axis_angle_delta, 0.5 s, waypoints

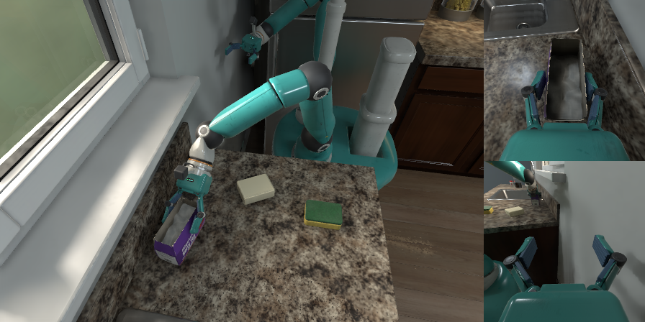R 390 -53 155, 34 94 -7, 94 -33 11, 96. L 390 657 73, 16 80 -57, 98 -19 0, 65. Camera 154 1002 688, 15 -68 -72, -98 -19 -3

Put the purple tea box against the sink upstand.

right position: 0.0 0.0 0.0; rotation: 0.09 -0.45 0.89 0.1
left position: 1.9 0.0 -1.7; rotation: 0.44 -0.07 0.90 1.1; gripper: 6.0
